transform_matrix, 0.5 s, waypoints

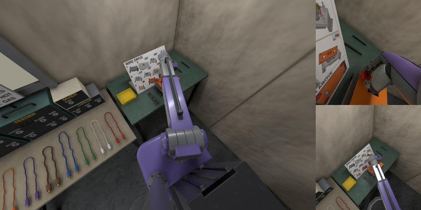R 647 -340 125, 0 0 -100, 4 -100 0, 19, tips 7 30 121, 25 63 123, 5 65 123, -8 28 65, -17 31 56. Base. Camera 16 138 827, 45 -23 -86, -46 -89 0
matrix: 0.999 0.040 0.001 0.647 0.040 -0.999 -0.003 -0.340 0.001 0.003 -1.000 0.125; gripper: 0.019; thumb: 0.007 0.030 0.121; index: 0.025 0.063 0.123; middle: 0.005 0.065 0.123; ring: -0.008 0.028 0.065; little: -0.017 0.031 0.056
base: 0.000 0.000 0.000

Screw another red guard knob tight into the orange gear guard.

matrix: 1.000 0.031 0.000 0.647 0.031 -1.000 -0.002 -0.339 -0.001 0.002 -1.000 0.128; gripper: 0.028; thumb: 0.009 0.025 0.121; index: 0.025 0.070 0.123; middle: 0.005 0.070 0.122; ring: -0.008 0.028 0.066; little: -0.017 0.030 0.057
